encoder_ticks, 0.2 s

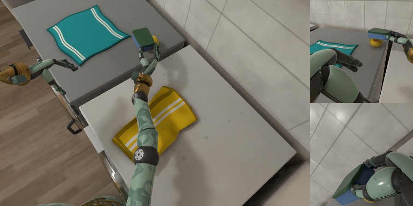R joints 95 6 52 34 -4 27 48, 704 -108 100, 79 60 10, 61 -79 -8, 49, tips 14 36 103, 18 94 102, 4 102 104. L joints 142 34 39 80 -19 -36 21, 502 93 140, -4 -68 -73, -100 5 0, 81, tips 13 7 104, 18 -86 105, 3 -86 105. Torso joints 530. Camera 191 -200 710, 44 2 -90, 15 -99 6
3128,2118,2643,2430,2005,2357,2592,49,14,36,103,18,94,102,4,102,104,3665,2432,2497,2954,1837,1636,2292,81,13,7,104,18,-86,105,3,-86,105,530

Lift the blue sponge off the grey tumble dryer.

3159,2159,2640,2540,2009,2415,2586,46,14,39,102,18,94,103,4,102,105,3665,2432,2497,2955,1837,1636,2292,81,12,8,104,18,-87,105,3,-86,105,530
